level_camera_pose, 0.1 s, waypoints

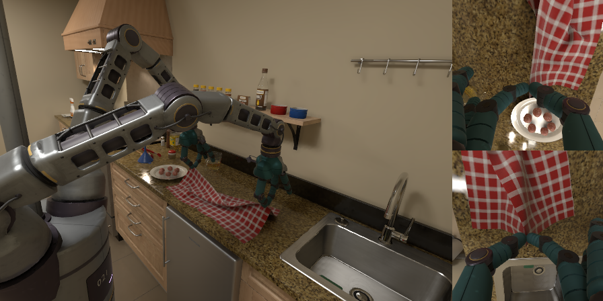R 223 536 958, 7 99 7, 68 -10 73, 0, tips 0 -17 232, 37 139 226, 0 9 236, -37 141 225. L -162 532 1349, 10 99 10, -70 14 -70, 0, tips 0 17 232, 37 -124 232, 0 -8 235, -37 -124 232. Camera 669, 2 31 95, 100 -7 0
R556634490507599507568490573000t500500500i500500500m500500500r500500500 L459633587510599510430514430000t500500500i500500500m500500500r500500500

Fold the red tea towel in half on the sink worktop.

R556620483506600506565492576000t500511495i500503497m500481491r500503498 L457619584507599507430510430000t500489495m500518492
